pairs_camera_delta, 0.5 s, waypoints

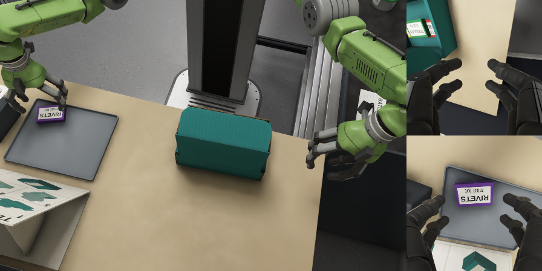R -424 -87 905, -1 52 85, 100 -6 5, 83, tips 18 -50 147, 18 50 146, -18 49 147, -18 -49 147. L 265 61 756, -38 47 79, 88 45 16, 36, tips 19 26 146, 18 -26 147, -18 -27 147, -18 26 147. Base. Camera 841, 2 -47 -88

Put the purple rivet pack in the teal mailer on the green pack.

R: position x=+0 y=+27 z=+46 rotation rx=-0.2 ry=-1.2 rz=-1.4 grip=-1 thumb thumb_x=+0 thumb_y=+0 thumb_z=+0 index index_x=+0 index_y=+0 index_z=+0 ring ring_x=+0 ring_y=+0 ring_z=+0 | L: position x=+0 y=+0 z=+0 grip=-1 thumb thumb_x=+0 thumb_y=+0 thumb_z=+0 index index_x=+0 index_y=+0 index_z=+0 middle middle_x=+0 middle_y=+1 middle_z=+0 ring ring_x=+0 ring_y=+0 ring_z=+0 | base forward=+0 left=+0 turn_left=+0.0
